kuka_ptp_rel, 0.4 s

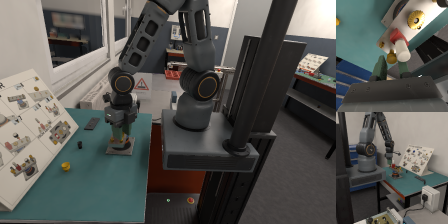R joints -20 11 141 0 27 59, 327 100 125, 0 0 -100, -63 -78 0, 28. Torso joints 552. Base. Camera 234 634 480, -10 -89 -44, -99 6 10

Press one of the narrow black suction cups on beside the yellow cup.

PTP_REL {A1 3.80, A2 -5.92, A3 -7.50, A4 0.04, A5 13.46, A6 -10.65}
